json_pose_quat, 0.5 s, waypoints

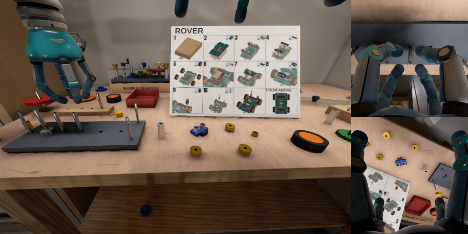R 354 17 247, 0 0 -100, 0 100 0, 126, tips 0 -73 123, 72 0 123, 0 72 123, -72 0 123. L 348 346 104, -1 0 -100, 92 -39 -1, 28, tips 0 20 123, 21 0 123, 0 -21 123, -21 0 123. Base. Head 19 29. Camera 163 30 202, 83 29 -48, 33 -94 0
{"right": {"position": [0.354, 0.017, 0.247], "rotation": [0.001, 0.000, -1.000, 0.000], "gripper": 0.126, "thumb": [0.000, -0.073, 0.123], "index": [0.072, 0.000, 0.123], "middle": [0.000, 0.072, 0.123], "ring": [-0.072, 0.000, 0.123]}, "left": {"position": [0.348, 0.346, 0.104], "rotation": [0.002, -0.834, -0.551, 0.006], "gripper": 0.028, "thumb": [0.000, 0.020, 0.123], "index": [0.021, 0.000, 0.123], "middle": [0.000, -0.021, 0.123], "ring": [-0.021, 0.000, 0.123]}, "base": [0.000, 0.000, 0.000], "head": [0.339, 0.504]}

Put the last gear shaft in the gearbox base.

{"left": {"position": [0.451, 0.405, 0.101], "rotation": [0.001, -0.834, -0.551, 0.002]}}
